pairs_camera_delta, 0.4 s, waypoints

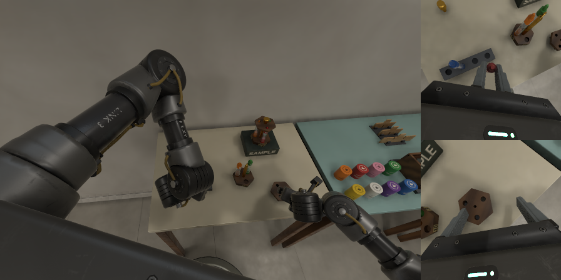R 329 220 723, 27 14 95, 87 38 -31, 105. L -38 154 660, 27 15 95, 87 39 -31, 19. Base. Head 15 51. Camera 756, 0 -63 -78

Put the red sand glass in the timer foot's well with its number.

R: position x=+0 y=+0 z=+1 rotation rx=-0.1 ry=+0.0 rz=+0.0 | L: position x=+164 y=-42 z=+33 rotation rx=-0.3 ry=-3.0 rz=-3.8 grip=-4 | base forward=+0 left=+0 turn_left=+0.0
